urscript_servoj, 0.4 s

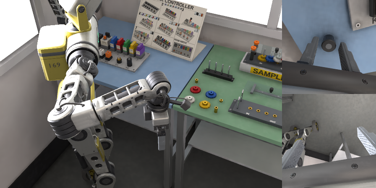R joints 50 104 -34 110 105 -103 12, 290 -475 352, 0 0 -100, 0 -100 0, 110. L joints 61 131 -142 102 115 -16 -34, -87 539 28, 0 0 -100, 42 -91 0, 42. Torso joints 483. Base. Camera 178 -1261 1232, 6 74 -67, 99 -11 -4
servoj([0.8783, 1.8179, -0.5850, 1.9148, 1.8290, -1.8026, 0.2065]) # right
rq_move(0) # right
servoj([1.0687, 2.2799, -2.4830, 1.7821, 2.0147, -0.2725, -0.5891]) # left
rq_move(157) # left
set_torso([0.483])
set_base([0.000, 0.000, 0.0000])

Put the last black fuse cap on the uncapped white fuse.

servoj([1.0838, 2.2502, -2.5087, 1.7641, 2.0091, -0.2601, -0.5782]) # left
rq_move(250) # left
set_base([0.000, 0.000, 0.0002])
